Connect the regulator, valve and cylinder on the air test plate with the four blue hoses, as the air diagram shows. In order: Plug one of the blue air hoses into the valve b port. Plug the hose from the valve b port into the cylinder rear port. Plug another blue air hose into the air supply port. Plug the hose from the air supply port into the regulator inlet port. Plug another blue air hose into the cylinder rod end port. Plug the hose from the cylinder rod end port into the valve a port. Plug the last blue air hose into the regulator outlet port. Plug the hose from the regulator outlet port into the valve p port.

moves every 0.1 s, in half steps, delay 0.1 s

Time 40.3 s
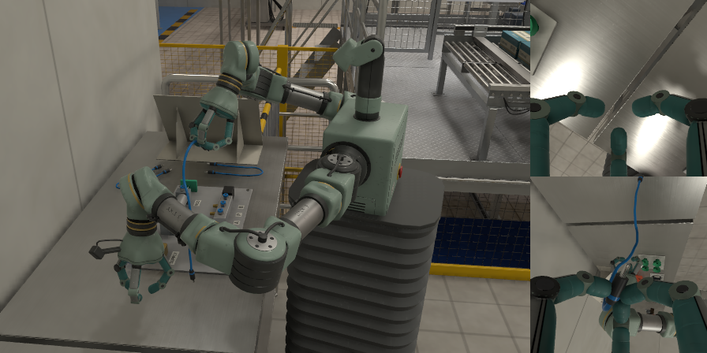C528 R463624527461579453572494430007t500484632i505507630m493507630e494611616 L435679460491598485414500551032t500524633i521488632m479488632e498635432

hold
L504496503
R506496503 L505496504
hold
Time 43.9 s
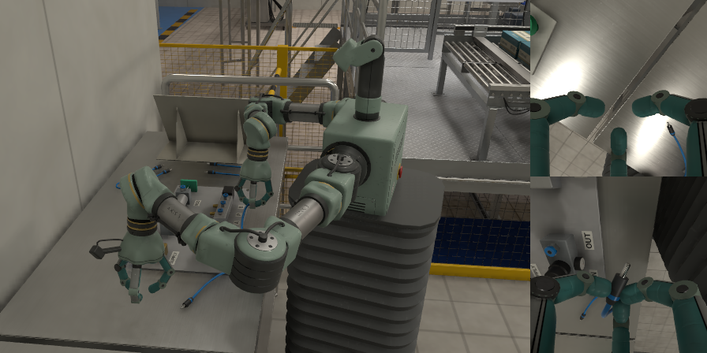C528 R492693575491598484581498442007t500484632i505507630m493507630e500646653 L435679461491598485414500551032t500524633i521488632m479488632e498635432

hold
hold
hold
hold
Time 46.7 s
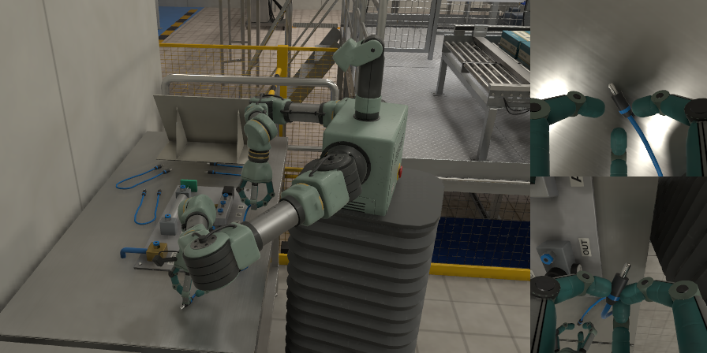C528 R493694576492599486581498442007t500484632i505507630m493507630e500646653 L451722508488598482417500555032t500524633i521488632m479488632e476650451

L503520501
L503512501
hold
hold
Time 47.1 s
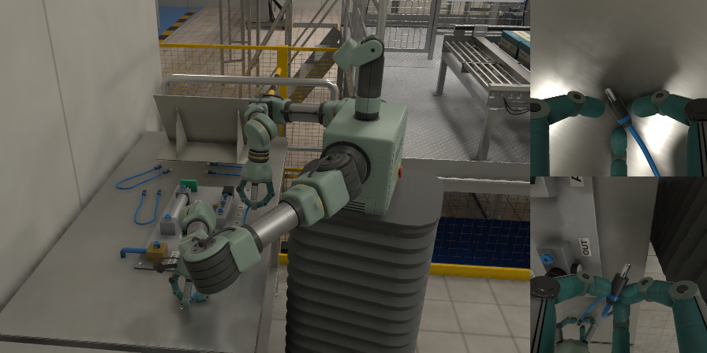C528 R493694576492599486581498442007t500484632i505507630m493507630e500646653 L451726507488598482417500555032t500524633i521488632m479488632e476653452

Ri489484483
hold
Lm499499501
Lt500496500i497502500m502502501
L503500501t500495500i496502500m503502501
L504502500t500495500i496503500
Lt500496500i496503500m504502500
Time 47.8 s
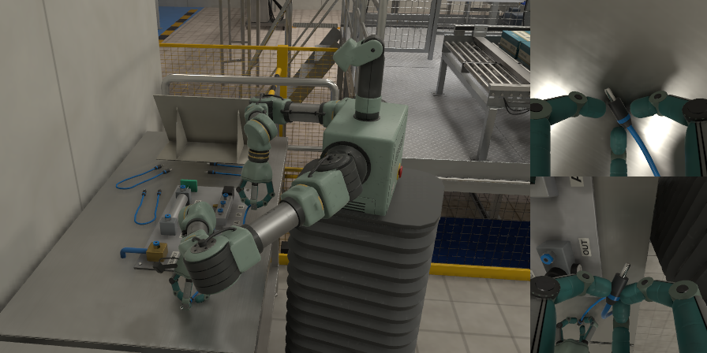C528 R493694576492599486581498442007t500484632i505507630m493507630e500646653 L451726508488598482417500555027t500521633i519489632m481489632e476653452

L503504501t500497500i496503500m503502501
Lt500497500i496502500m503502501
Lt500499500i496502500m503502501
L502502499t500499499i498501499m500500501
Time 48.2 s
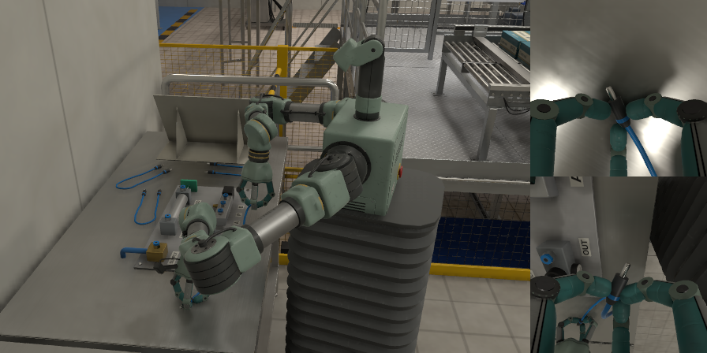C528 R493694576492599486581498442007t500484632i505507630m493507630e500646653 L452727508488598482417500555017t500517633i515491633m486492631e476653452

Lt500495496i494504495m505503497
Lt500490494i488508491m511506493
Lt500489493i487508490m512507492
Rm511482485 L503500501498500501500
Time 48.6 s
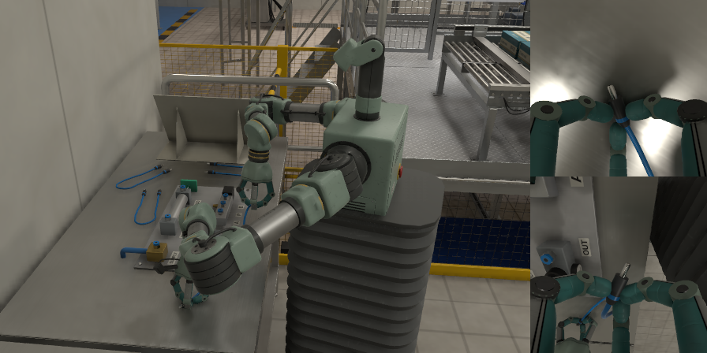C528 R493694576492599486581498442007t500484632i505507630m493507630e500646653 L452727508488598482417500555013t500516632i511492631m489492630e476653452

Lt500489494i491508492
Lm509508494
hold
hold
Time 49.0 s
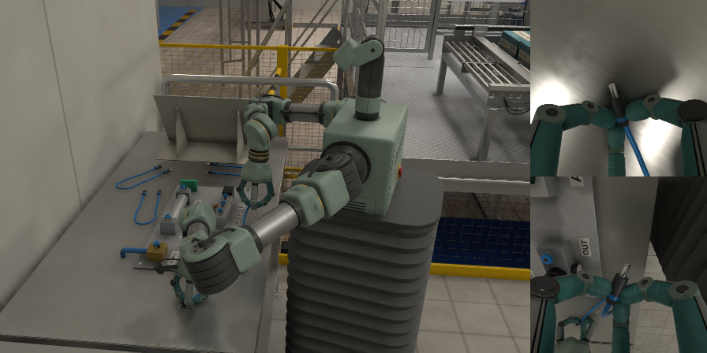C528 R493694576492599486581498442007t500484632i505507630m493507630e500646653 L452727508488598482417500555009t500516632i506492630m491492629e476653452

hold
R497494506500502504500 L502490499t500482489i486513485m516512486
R488492515497506508500 L503478501t500476482i479517475m522516476
R475488526495512516500 L500454504505494504500t500477483i480516476m521516477
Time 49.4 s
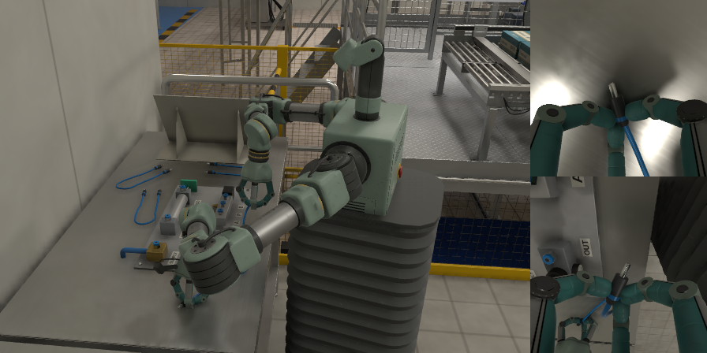C528 R492694576491599486581499441007t500484632i505507630m493507630e500646654 L452727507488598482417500555008t500515632i505491630m492492629e476653452

R463486537493518522500 L500430513511488508500t500481487i484515482m518514483
R450480551491526530500 L497404524522478516500t500483488i485515483m517514484
R439476561488530538500e541528558 L495386534533470524500
R431476567484532542500 L492374545544460529500t500482488
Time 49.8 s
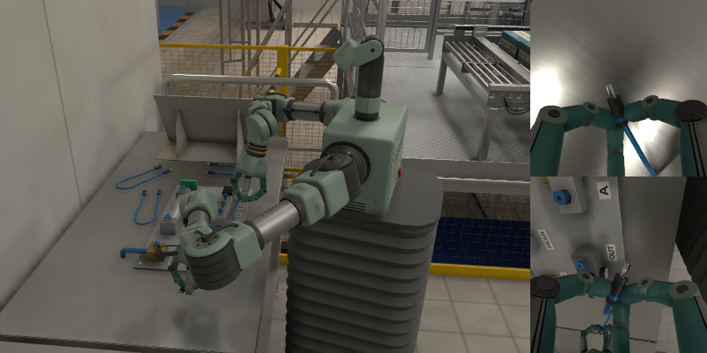C528 R485692582478596484575506434007t500484632i505507630m493507630e504646660 L451717509484598487413493550008t500514632i505491630m492491630e477648450

R429476571482532543500 L487372554554452530500
R430478577480534544500t500522484i487483480m513481482 L483384567561450527500t500481487i484516481m518515482
R432482582477534543500t500524482i485482477m516480479 L477406582567450524500t500479484i482517477m521516478e506480495
R439488586474532545500t500525481i483481474m518479476 L472436602568454519500t500477482i479518474m523517475
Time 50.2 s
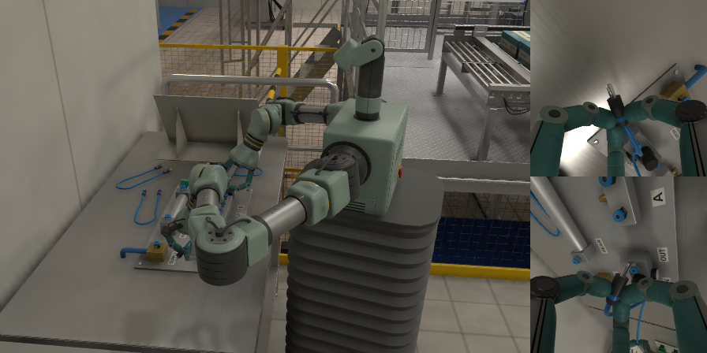C528 R471688594451585481557515419007t500484632i505507630m493507630e514655672 L448695519467594510408466518008t500514632i504491631m492491630e481641444

R443492590472530546500t500523483 L467462619571456515500t500476481i479519472m524518473
R452496595472528546500 L463484632573460510500
R462500596469528545500 L461496637575462506500t500476481i478519471m524518472
R484504590468526546500e634594527 L458500641578466502500
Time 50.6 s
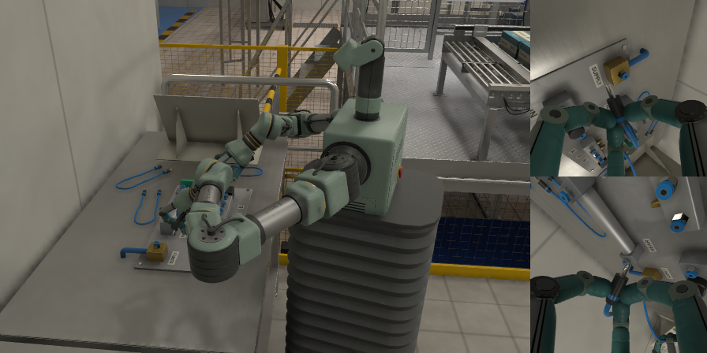C528 R459686612424562481534512407007t500484632i505507630m493507630e531671681 L440686543450577540414460470007t500514632i504491631m492491631e477643449

R505508579466524547500 L458502641580468501500
R525512561468520546500 L460500640582472498500
R537518546471516540500 L461498637582476493500
R544528529476510533500 L463498628581482492500
